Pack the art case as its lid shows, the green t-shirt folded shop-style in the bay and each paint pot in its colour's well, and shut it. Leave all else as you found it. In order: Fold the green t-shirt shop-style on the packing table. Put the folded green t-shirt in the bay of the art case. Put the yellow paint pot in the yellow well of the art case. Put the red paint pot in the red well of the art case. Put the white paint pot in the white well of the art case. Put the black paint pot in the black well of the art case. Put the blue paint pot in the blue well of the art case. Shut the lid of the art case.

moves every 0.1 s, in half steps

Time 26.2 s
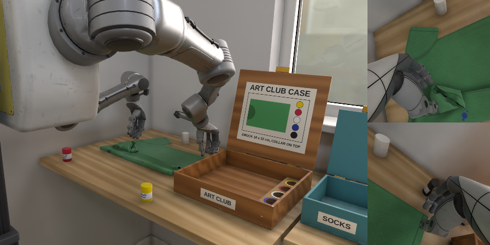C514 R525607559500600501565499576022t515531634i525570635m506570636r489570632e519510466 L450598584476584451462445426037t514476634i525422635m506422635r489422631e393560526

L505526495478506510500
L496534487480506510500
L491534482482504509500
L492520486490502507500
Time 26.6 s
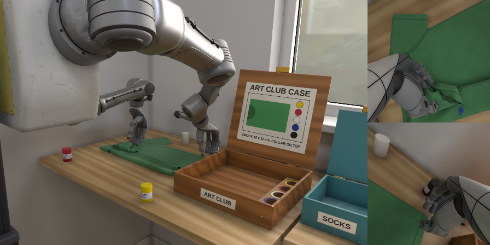C514 R525607559500600501565499576022t515531634i525570635m506570636r489570632e519510466 L449605582468572439464431438037t514476634i525422635m506422635r489422631e399556529

hold
hold
hold
L501500498t500499500i500501500m500501500
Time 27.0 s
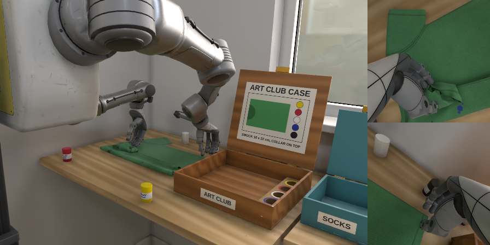C514 R525606559500600501565499576022t515531634i525570635m506570636r489570632e519510466 L448605581467571438464430439037t514476634i525422635m506422635r489422631e399556529

L501502498t501495500i500504500m500504500r500504500
L499504496i500505500m500505500
L499504496t501496500i500505500m500505500r500504500
L501504496t501496500i500505500m500505500r500504500
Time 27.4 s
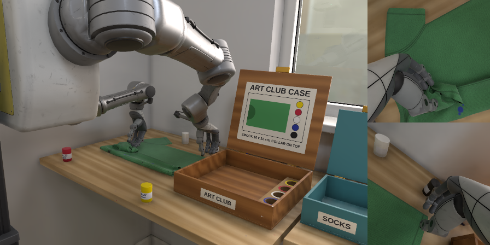C514 R525607559500600501565499576022t515531634i525570635m506570636r489570632e519510466 L448607581467571438464430439028t515471634i525427635m506427635r489426631e399556529

L501504496i500505500m500505500r500504500
Lt501497500i500505500m500505500r500504500
Lt501497500i500505500m500505500r500504500
Lt501497500i500505500m500505500r500504500
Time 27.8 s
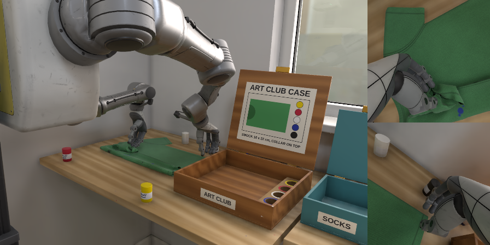C514 R525607559500600501565499576022t515531634i525570635m506570636r489570632e519510466 L448608581467571438464430439018t516468634i525433636m506433635r489431631e399556529

Lt501497500i500505500m500505500r500504500
Lt501496500i500505500m500505500r500504500
Li500506500m500505500r500504500
Lt501496501i500506500m500505500r500504500
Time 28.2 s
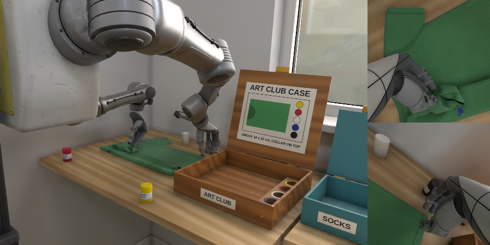C514 R525607559500600501565499576022t515531634i525570635m506570636r489570632e519510466 L448608581467571438464430438008t516463634i525439636m506439636r489436631e399556529

Lt501496501i500506500m500505500r500504500
Lt501496500i500506499m500506500r500504500
L503494503500504500500t501494500i500506499m500506500r500504500
L505490511500510500500t501494500m500505500r500505500
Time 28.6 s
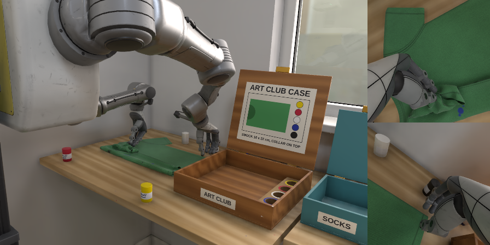C514 R525606559500600501565499576022t515531634i525570635m506570636r489570632e519510466 L449607581466571438464430439000t517459635i525447635m506446636r489441631e400556529

L508488514500512500500r500505500
L509490516502512499500t501492499r500505500
L509492518502512499500t502485495i498506498m500506497r500505500
L509494518502510499500t504470487i496514494m499511494
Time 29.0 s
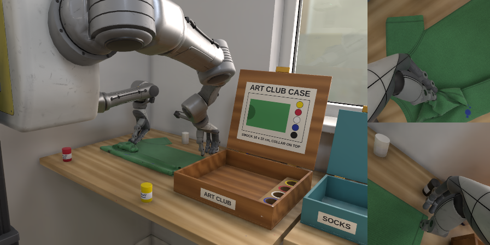C514 R525607559500600501565499576022t515531634i525570635m506570636r489570632e519510466 L450606586460571442458430443000t517457636i525447635m507446637r489447631e403551532

L508498521503510497500t506458478i494522489m498515491
L508500523505510496500t506459478
L510502522505510496500t505462479
L513502523507510496500t505463479i493523488
